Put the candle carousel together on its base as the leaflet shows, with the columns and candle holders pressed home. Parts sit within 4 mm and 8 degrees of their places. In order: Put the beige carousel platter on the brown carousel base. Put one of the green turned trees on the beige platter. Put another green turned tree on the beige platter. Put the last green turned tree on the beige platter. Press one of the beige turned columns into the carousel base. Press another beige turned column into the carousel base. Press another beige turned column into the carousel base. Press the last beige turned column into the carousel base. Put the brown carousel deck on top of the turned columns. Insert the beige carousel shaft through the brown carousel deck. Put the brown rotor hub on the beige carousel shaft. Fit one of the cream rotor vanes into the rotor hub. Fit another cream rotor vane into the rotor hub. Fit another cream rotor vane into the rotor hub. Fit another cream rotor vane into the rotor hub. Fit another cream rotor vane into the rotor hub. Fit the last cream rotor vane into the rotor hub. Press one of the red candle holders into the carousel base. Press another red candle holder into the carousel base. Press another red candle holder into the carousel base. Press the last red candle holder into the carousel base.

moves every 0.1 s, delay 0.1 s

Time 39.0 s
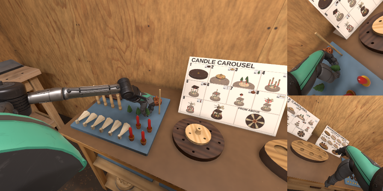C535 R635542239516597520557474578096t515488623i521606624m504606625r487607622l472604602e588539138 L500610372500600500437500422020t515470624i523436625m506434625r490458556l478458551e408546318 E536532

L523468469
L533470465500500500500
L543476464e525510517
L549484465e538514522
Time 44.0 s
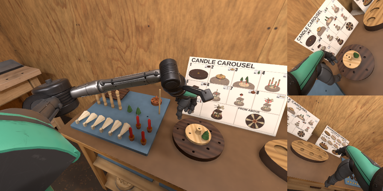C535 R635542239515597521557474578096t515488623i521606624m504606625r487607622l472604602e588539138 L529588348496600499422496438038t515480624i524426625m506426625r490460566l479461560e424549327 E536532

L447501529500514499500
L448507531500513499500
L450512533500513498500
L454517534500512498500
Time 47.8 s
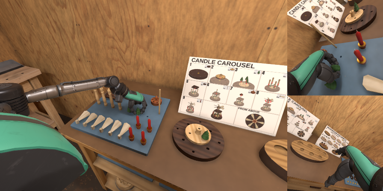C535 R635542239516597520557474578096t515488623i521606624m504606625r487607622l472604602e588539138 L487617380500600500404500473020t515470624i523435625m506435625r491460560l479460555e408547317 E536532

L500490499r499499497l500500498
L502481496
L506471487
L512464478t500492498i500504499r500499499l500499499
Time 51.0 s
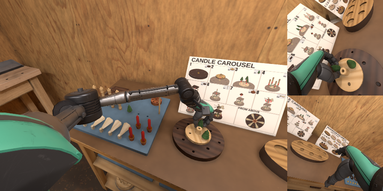C535 R635542239516597520557474578096t515488623i521606624m504606625r487607622l472604602e588539138 L556611350497600497404496472019t515470624i524436625m506436626r490457556l478458551e451562331 E536532

Lt500493498i500504499m500503499
L500500500t500498500i500501500m500501500
Lt500501500i500499500m500499500
Lt500501500m500499500
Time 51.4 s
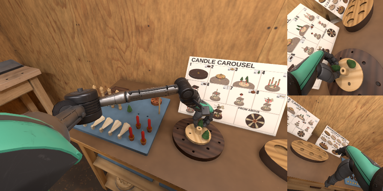C535 R635542239516597520557474578096t515488623i521606624m504606625r487607622l472604602e588539138 L556611350497600497404497472020t515471625i524436626m506436626r490457556l478458551e451562331 E536532

Lt500502500i500498500m500498500
Lt500502500i500497500m500498500
Lt500506500i500494500m500494500r500501501l500501501
Lt500508500i500492500m500492500r500500503
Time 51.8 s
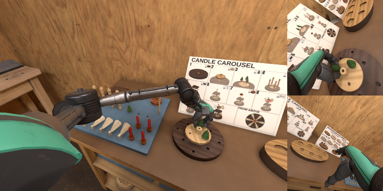C535 R635542239516597520557474578096t515488623i521606624m504606625r487607622l472604602e588539138 L556611350497600497404496472025t515473625i524433626m506433626r490457556l478458551e451562331 E536532

Lt500506500i500494500r500501504l501502505
Lr500501503l501501504
Lr500502506
Ll501502503
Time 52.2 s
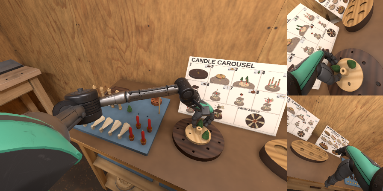C535 R635542239516597520557474578096t515488623i521606624m504606625r487607622l472604602e588539138 L556611350497600497404496472039t515480625i524426626m506426626r490458560l479460555e451562331 E536532

Lr500501505l501501503
L500498500
L500495500
L500487500l500500501
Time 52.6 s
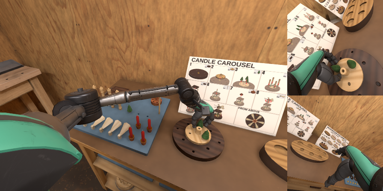C535 R635542239516597520557474578096t515488623i521606624m504606625r487607622l472604602e588539138 L556610350497600497404496472039t515480625i524426626m506426626r490460566l479461558e451561331 E536532

L499478500500501500500
L495467502500503500500l500500501
L488460504500506500500
L475457510500510500500
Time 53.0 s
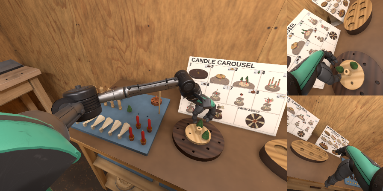C535 R635542239515597520557474578096t515488623i521606624m504606625r487607622l472604602e588539138 L555599351497600498403497475039t515480625i524426626m506426626r490460566l479461559e449557332 E536532

L462459516500514500500
L452464520500518500500
L446472523500521500500
L443481525499523499500
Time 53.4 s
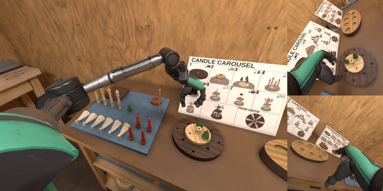C535 R635542239515597521557474578096t515488623i521606624m504606625r487607622l472604602e588539138 L538583358497600499400497498039t515480625i524426626m506426626r490460566l479461559e436551332 E536532

L442489525499524499500e475490494
L441498525500524500500
L440506526500524500500
L441515525499524500500
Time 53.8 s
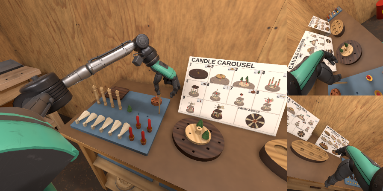C535 R635542239515597521557474578096t515488623i521606624m504606625r487607622l472604602e588539138 L513579369499600501405499532039t515480625i524426626m506426626r490460566l479461559e427548329 E536532

L444523524499524500500
L448532523500522500500
L452538521500520501500
L458540518499517501500
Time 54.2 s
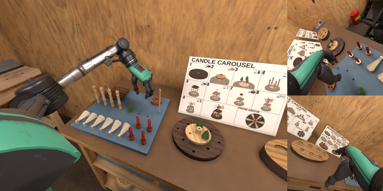C535 R635542239516597521557474578096t515488623i521606624m504606625r487607622l472604602e588539138 L489590379501600501421500562039t515480625i524426626m506426626r490460566l479461559e428550329 E536532

L467539514499513501500
L476533510500509501500
L484524506500506501500
L492512502
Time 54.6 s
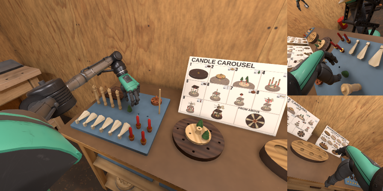C535 R635542238516597520557474578096t515488623i521606624m504606625r487607622l472604602e588539138 L476605385501600499433501575039t515480625i524426626m506426626r490460566l479461559e433553330 E536532

hold
L499500500
hold
L500501501
L500507503
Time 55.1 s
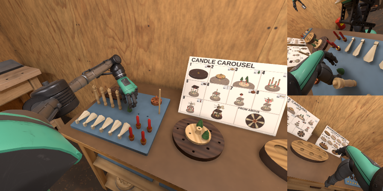C535 R635542239516597520557474578096t515488623i521606624m504606625r487607622l472604602e588539138 L475606385500600499434501575039t515480625i524426626m506426626r490460566l479461559e433553330 E536532

L500513504
L500518503
L500519501
L500515500
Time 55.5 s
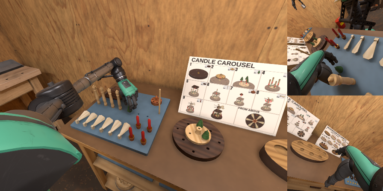C535 R635542239516597520557474578096t515488623i521606624m504606625r487607622l472604602e588539138 L475613387500600499434501575039t515480625i524426626m506426626r490460566l479461559e437555331 E536532

L500510500501500500500
hold
hold
hold
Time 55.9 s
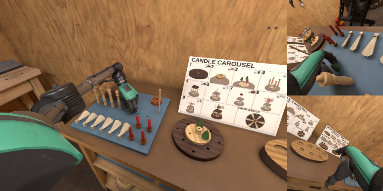C535 R635542239516597520557474578096t515488623i521606624m504606625r487607622l472604602e588539138 L475616387500600500434500575039t515480625i524426626m506426626r490460566l479461559e437556330 E536532

L500500500t500494500i500506500m501507500
Lt500488500i500512500m501512500
Lt500496499i500502499m500502499
L500500499t501491498i499505499m500504498r500500498l500499499
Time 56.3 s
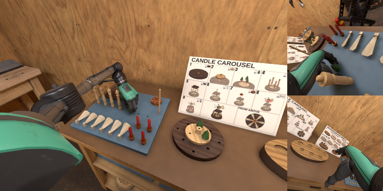C535 R635542239516597520557474578096t515488623i521606624m504606625r487607622l472604602e588539138 L475616387500600500434500575024t515473625i524434626m507434626r490460566l479461559e437556330 E536532

Lt501487496i499506498m499506497r500500497l500500497
Lt501485497i499509499m500509498l501500497
Lr500500497l501499497
Lt501488497r500500497l501499497
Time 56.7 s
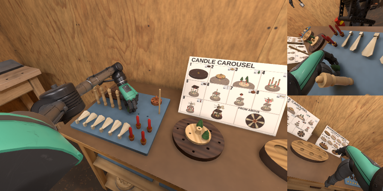C535 R635542239516597520557474578096t515488623i521606624m504606625r487607622l472604602e588539139 L475616386500600500434500576020t515470624i524435625m506434625r490460563l479461556e437557330 E536532

Li499506498
Lr500500497l500500498
Ll500500498
Lr499500497l500500498
L499498500
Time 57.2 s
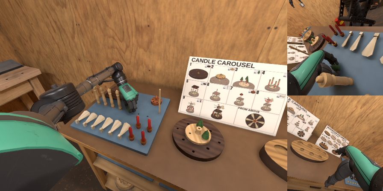C535 R635542239516597520557474578096t515488623i521606624m504606625r487607622l472604602e588539138 L475616386500600500434500575020t515470624i524435625m506434625r491460559l479460553e437557330 E536532

L500492500e497494501
L502484499r500499499l500499499
L508480494
L517480487500501500500
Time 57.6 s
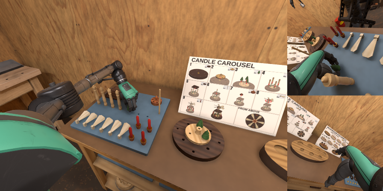C535 R635542239516597520557474578096t515488623i521606624m504606625r487607622l472604602e588539138 L476612386500600500434500575020t515470624i524435625m506434625r490459557l479460552e434554330 E536532

L528481478500502501500r500499499l500499499
L538482472499503500500
L544485468499503500500
L547487466499504500500t502488496r500498499e504501501
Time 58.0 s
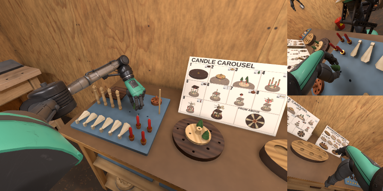C535 R635542239516597520557474578096t515488623i521606624m504606625r487607622l472604602e588539138 L489604376500600500437500578020t515470624i524435625m506434625r490458556l478458551e431555329 E536532

L549489465499504500500e510501503
L550491465499504500500e516504504
L550494466499504500500e521506504
L550497467499504500500e526506504
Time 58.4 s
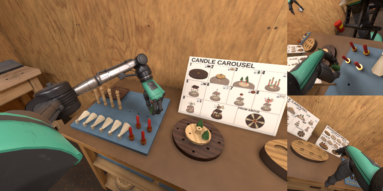C535 R635542238516597520557474578096t515488623i521606624m504606625r487607622l472604602e588539139 L510600361498600499442500581020t515470624i524435625m506435625r490457556l478458550e438556331 E536532

L551500468500504500500
L550503470500504500500
L546508474499503499500
L540511481500502499500
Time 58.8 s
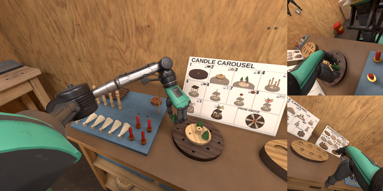C535 R635542239516597520557474578096t515488623i521606624m504606625r487607622l472604602e588539138 L532600347498600499447500585020t515470624i524435625m506435625r490457556l478458550e452559332 E536532

L529513489
L518513495500501500500
L508508499
L502502500
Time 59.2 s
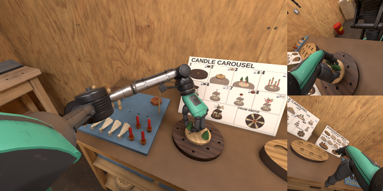C535 R635542239516597520557474578096t515488623i521606624m504606625r487607622l472604602e588539138 L543606342498600498449500586020t515470624i524435625m506435625r490457556l478458550e461561331 E536532

hold
hold
L499503501501500499500
L499507501502500498500
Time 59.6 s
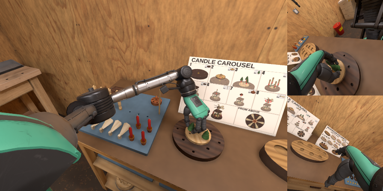C535 R635542239516597520557474578096t515488623i521606624m504606625r487607622l472604602e588539138 L544606343498600499449500586020t515470624i524435625m506435625r490457556l478458550e460562331 E536532

L500508501
L500507501
L500506500
L500506500
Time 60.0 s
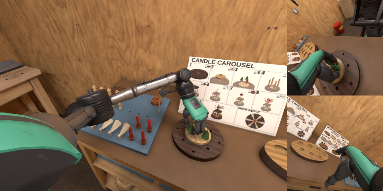C535 R635542239516597520557474578096t515488623i521606624m504606625r487607622l472604602e588539138 L544609343500600500449500586020t515470624i524435625m506435625r490457556l478458550e460563330 E536532

L500504500501500500500
hold
hold
Lt501491498i499504499m500505498
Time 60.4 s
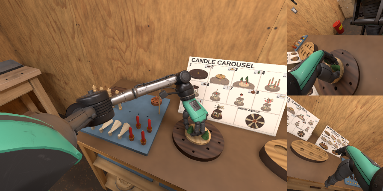C535 R635542239516597520557474578096t515488623i521606624m504606625r487607622l472604602e588539138 L544611343500600501449499586020t515470624i524435625m506435625r490457556l478458550e460563330 E536532

Lt500497499i500501499m500502499
Lt500501500i500499500m500499500
Lt500501500i500499500
Lt500502500i500498500m500498500
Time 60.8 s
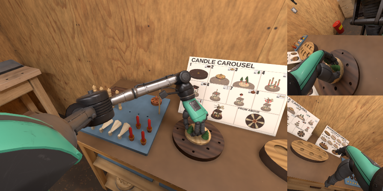C535 R635542239516597520557474578096t515488623i521606624m504606625r487607622l472604602e588539138 L544611343500600501449499586022t515471624i524434625m507434625r490457556l478458550e460563330 E536532

Lt500502500i500497500m500497500
Lt500506500i500494500m500494500r500501501l500501501
Lt500507500i500494500m500494500r500501502l501503503
Lr500502506l500501504
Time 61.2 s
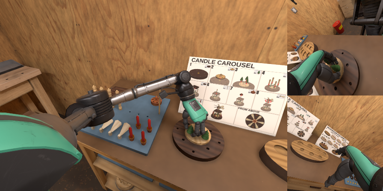C535 R635542239516597520557474578096t515488623i521606624m504606625r487607622l472604602e588539138 L544611343500600501449499586030t515475624i524430625m507429625r490457556l478459551e460563330 E536532

Lr500501504l500501504
L500499500r500502507l500500506
L500497500
L500494500r500501504
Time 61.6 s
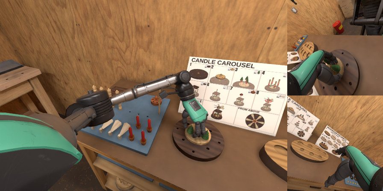C535 R635542239516597520557474578096t515488623i521606624m504606625r487607622l472604602e588539138 L544611343500600501449499586038t515479624i524427625m507426625r490459563l478461557e460563330 E536532

L499487500r500500502e498493503
L499479500500499500500l501500501e497490504
L496469501500497500500e493488505
L491462504500495500500
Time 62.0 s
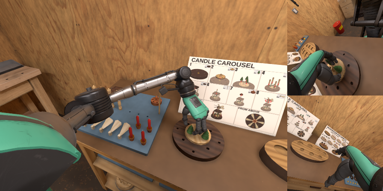C535 R635542239516597520557474578096t515488623i521606624m504606625r487607622l472604602e588539138 L543604343500600501448499585038t515479624i524427625m507426625r490460566l479461559e458559332 E536532

L477461510499491500500
L463463516499486500500
L452470521500482500500
L446477523500480500500
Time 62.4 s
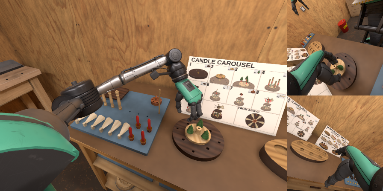C535 R635542239515597521557474578096t515488623i521606624m504606625r487607622l472604602e588539138 L531587348500600501434499575038t515479624i524427625m507426625r490460566l479461560e442554332 E536532

L444483525499478500500e445485488
L443488527499477500500e447483484
L443491528499477500500e451483480
L443494528499476500500e456482478
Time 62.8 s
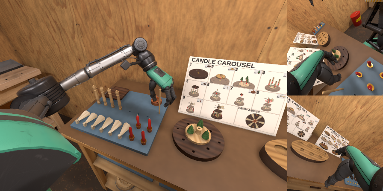C535 R635542239515597521557474578096t515488623i521606624m504606625r487607622l472604602e588539138 L507581360500600500413500549038t515479624i524427625m507426625r490460566l479461560e419547325 E536532

L443497530500476500500
L444499531500477500500
L446500533500479500500
L448502534500481500500
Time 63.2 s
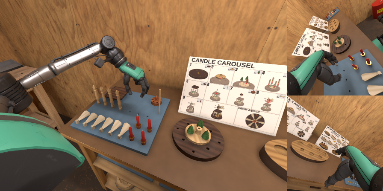C535 R635542239515597521557474578096t515488623i521606624m504606625r487607622l472604602e588539139 L482580373500600500401500515038t515479624i524427625m507426625r490460566l479461560e405540316 E536532

L453504534500484500500
L461506532500487500500
L474506527500491501500
L486506520500495501500
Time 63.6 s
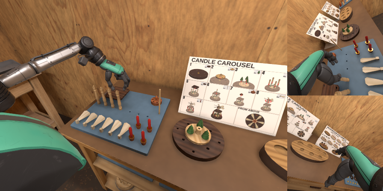C535 R635542239516597521557474578096t515488623i521606624m504606625r487607622l472604602e588539138 L463582388501600499400501492038t515479624i524427625m507426625r490460566l479461560e404539315 E536532

L494503511
hold
hold
hold
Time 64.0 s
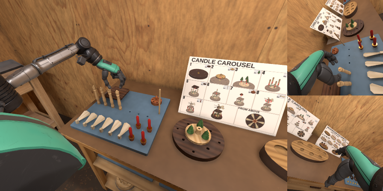C535 R635542239516597520557474578096t515488623i521606624m504606625r487607622l472604602e588539138 L461583392500600499401500490038t515479624i524427625m507426625r490460566l479461560e405540316 E536532

L501509501501499500500t500498500i500502500m500503500
L502518501t500496500i500504500m500505500
L502520500
L501515500t500499500i499500500m500501500
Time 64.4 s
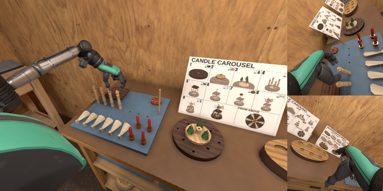C535 R635542239516597520557474578096t515488623i521606624m504606625r487607622l472604602e588539138 L461588392500600500401500489033t515477624i524429625m507430625r490460566l479461560e405541316 E536532

L500508500t500495499i500502500m500502499r500500499l500500499
Lt500501500i500499500m500501500r499500500l500501500
Lt500496500i500502500m500503500r500500499l500500499
Lt500501501m500500501r500500501l500500501
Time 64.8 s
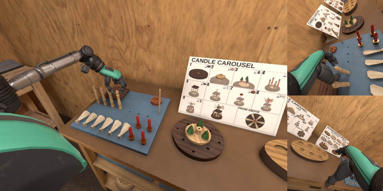C535 R635542239516597520557474578096t515488623i521606624m504606625r487607622l472604602e588539138 L461591392500600500401500489027t515474624i524431625m507432625r490460565l479461559e405541316 E536532

Lt500498500m500501500r500499500l500499500
Lt500498500i500503500m500504500r500500501l500500501
L500500500t500492500i500508500m500505500
Lt500491500i500510500m500505500
Lt500497500i500504500m500505500
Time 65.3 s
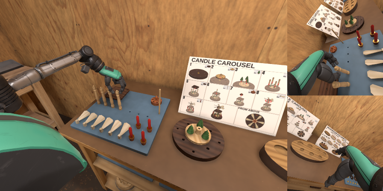C535 R635542239516597520557474578096t515488623i521606624m504606625r487607622l472604602e588539138 L461591392500600500401500489016t515468624i523438625m507437625r490460566l479461560e405541316 E536532

Lt500497500i500504500m500505500
Lt500499500i500501500m500501500
Lt501493498i500503499m500501498r500500498l500500498
Lt501492497m500501498r500500497l501500497
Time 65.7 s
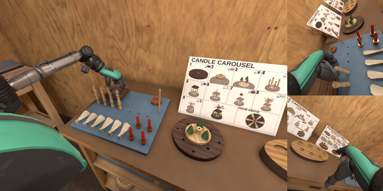C535 R635542239516597520557474578096t515488623i521606624m504606625r487607622l472604602e588539138 L461591392500600500401500489013t515467624i524440625m507439625r490460566l479461560e405541316 E536532

Lt501491498i499504499m499504499
Lt500493498m499505499r500500497l501499497
Lt500494499r500500497
Ll500500498
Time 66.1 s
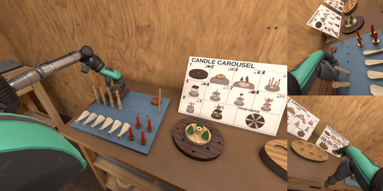C535 R635542239516597520557474578096t515488623i521606624m504606625r487607622l472604602e588539138 L461591392500600500401500489011t515466624i523441625m506439625r490460562l479460556e405541316 E536532

L500498500r500500497l500500498
L500492500
L502484501t500493498r500500497l500499498
L510479503
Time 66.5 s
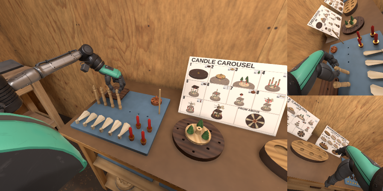C535 R635542239516597520557474578096t515488623i521606624m504606625r487607622l472604602e588539138 L462587392500600500401500489011t515466624i523441625m506439625r490460559l479460554e405541316 E536532

L522478504
L536478505r500499499l500499498e520507516
L548478505e527506520
L555481503e532505522
